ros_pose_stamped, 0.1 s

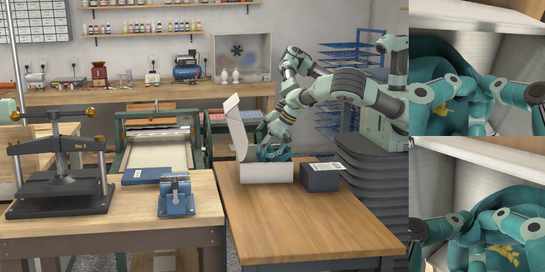R 529 -66 96, 50 8 -86, -80 43 -42, 8, tips 0 -13 145, 10 4 144, -10 6 144. L 543 41 96, 47 -17 -86, 73 63 28, 5, tips 0 12 145, 8 -4 143, -9 -5 144. Base. Camera 872 1628 622, -6 -96 -27, -100 7 -3
right_pose: {position: {x: 0.5288, y: -0.0656, z: 0.0964}, orientation: {x: -0.522, y: 0.812, z: -0.106, w: 0.238}}
right_gripper: {position: 0.0075}
right_thumb: {thumb_x: 0.0000, thumb_y: -0.0129, thumb_z: 0.1453}
right_index: {index_x: 0.0100, index_y: 0.0037, index_z: 0.1439}
right_middle: {middle_x: -0.0098, middle_y: 0.0064, middle_z: 0.1445}
left_pose: {position: {x: 0.5426, y: 0.0407, z: 0.0961}, orientation: {x: 0.431, y: 0.864, z: 0.031, w: 0.259}}
left_gripper: {position: 0.0049}
left_thumb: {thumb_x: 0.0000, thumb_y: 0.0118, thumb_z: 0.1447}
left_index: {index_x: 0.0079, index_y: -0.0040, index_z: 0.1432}
left_middle: {middle_x: -0.0092, middle_y: -0.0052, middle_z: 0.1438}
base: {forward: 0.0000, left: 0.0000, turn_left: 0.000}

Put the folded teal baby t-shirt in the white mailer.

right_pose: {position: {x: 0.5326, y: -0.0651, z: 0.0937}, orientation: {x: -0.522, y: 0.811, z: -0.111, w: 0.241}}
right_gripper: {position: 0.0000}
right_thumb: {thumb_x: 0.0000, thumb_y: -0.0043, thumb_z: 0.1410}
right_index: {index_x: -0.0004, index_y: -0.0005, index_z: 0.1384}
right_middle: {middle_x: 0.0009, middle_y: -0.0008, middle_z: 0.1383}
left_pose: {position: {x: 0.5464, y: 0.0412, z: 0.0934}, orientation: {x: 0.428, y: 0.864, z: 0.032, w: 0.265}}
left_gripper: {position: 0.0000}
left_thumb: {thumb_x: 0.0000, thumb_y: 0.0044, thumb_z: 0.1410}
left_index: {index_x: -0.0002, index_y: 0.0004, index_z: 0.1385}
left_middle: {middle_x: 0.0005, middle_y: 0.0001, middle_z: 0.1382}
base: {forward: 0.0000, left: 0.0001, turn_left: 0.000}
